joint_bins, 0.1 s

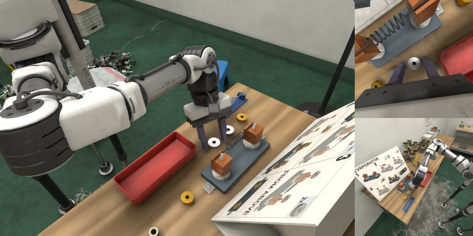R joints 32 104 -94 123 83 -88 122, 654 168 18, 28 -14 -95, -50 -87 -1, 48. Torso joints 531. Camera 870 -199 527, -48 53 -70, 80 60 -10

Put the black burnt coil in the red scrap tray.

129 129 131 128 131 126 127 110 128
